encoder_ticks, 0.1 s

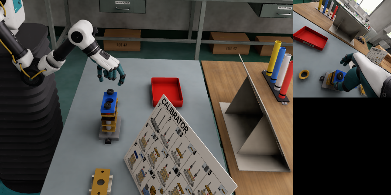R joints 20 -2 118 -10 -100 8, 477 -244 1001, 1 1 -100, 97 -23 1, 63, tips 15 8 124, 24 86 126, 6 86 126, -10 40 66, -21 39 59. Torso joints 400. Base. Camera 593 -1308 1683, 2 81 -58, 100 -1 3
2270,2024,3395,1937,908,2144,63,15,8,124,24,86,126,6,86,126,-10,40,66,-21,39,59,400,0,0,2048

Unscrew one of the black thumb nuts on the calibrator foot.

2277,2017,3366,1859,913,2221,63,15,8,124,24,86,126,6,87,126,-10,40,66,-21,39,59,400,0,0,2048
